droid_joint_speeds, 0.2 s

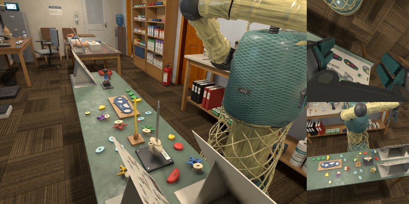R joints 121 -5 90 102 120 81 -76, 421 335 1081, 0 0 -100, 0 100 0, 107. Torso joints 555. Base. Camera 1103 365 1316, -57 -70 -44, -78 62 3

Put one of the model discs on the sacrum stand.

[-0.12, 0.28, -0.12, 0.07, -0.11, 0.04, -0.22, 0.34, 0.000, 0.000, 0.000, 0.00]
